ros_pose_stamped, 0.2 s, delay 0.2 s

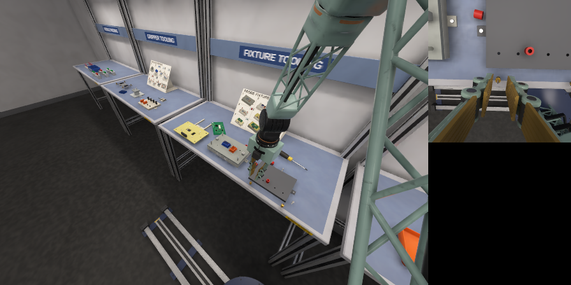R 542 243 957, 0 1 -100, -38 -93 -1, 27. Camera 55 246 1590, 66 32 -68, 44 -90 0
pose: {position: {x: 0.5418, y: 0.2428, z: 0.9572}, orientation: {x: -0.982, y: 0.191, z: -0.002, w: 0.004}}
gripper: {position: 0.0269}

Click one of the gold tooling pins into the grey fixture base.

pose: {position: {x: 0.5377, y: 0.2451, z: 0.9405}, orientation: {x: -0.982, y: 0.191, z: 0.000, w: 0.001}}
